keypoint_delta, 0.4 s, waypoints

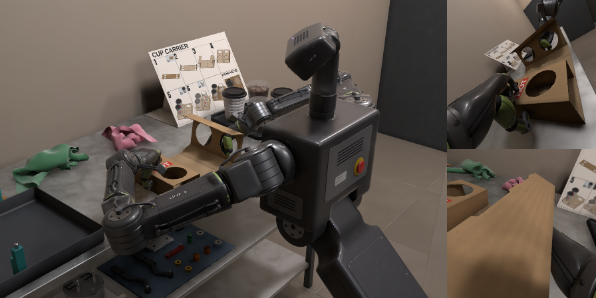R -31 843 1642, -31 91 -29, -74 -4 67, 3, tips 17 34 106, 18 61 108, 7 43 74, -10 40 66, -22 39 60. L -208 800 1455, 11 90 43, -24 44 -86, 30, tips 16 -16 107, 16 -77 106, 6 -43 74, -10 -40 66, -21 -39 60. Base. Camera 842, 0 44 90, 100 0 0

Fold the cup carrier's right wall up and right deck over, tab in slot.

R481473480504501497497501502t500499501i500499500m500500500r500500499l500501500 L502507502501500499499505492t500499499i499499504m500500500r500500500l500500499 B500500500
